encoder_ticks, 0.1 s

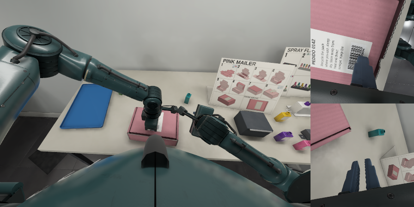R joints 14 37 -46 136 -4 -94 -18, 404 -176 153, 70 -11 -71, 66 -27 70, 12. L joints 95 8 -124 99 90 -56 -9, 382 9 90, 0 0 -100, -99 15 0, 0. Torso joints 491. Base. Head 0 50. Camera 106 0 595, 64 0 -77, 0 -100 0
2204,2467,1525,3596,2001,974,1844,12,3134,2144,636,3180,3073,1407,1942,0,491,0,0,2048,2048,2617

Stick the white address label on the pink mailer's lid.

2204,2467,1525,3593,2003,975,1843,12,3123,2140,631,3169,3067,1411,1940,0,491,0,0,2048,2049,2616
